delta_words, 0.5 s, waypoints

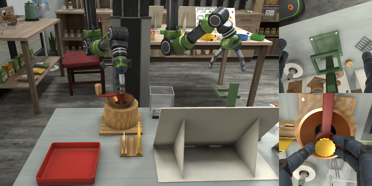R -76 436 958, 0 100 0, -21 0 98, 27, tips 0 -25 145, 12 20 146, -12 19 146. L 422 366 1081, 0 100 0, 95 0 -30, 126, tips 0 75 145, 12 -74 147, -12 -74 147. Base. Camera 1356, 1 43 90, 100 -1 0

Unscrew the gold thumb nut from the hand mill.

R up 1 tipaway 0 open 16t500494500i500509500m500510500 L right 0 B500500500
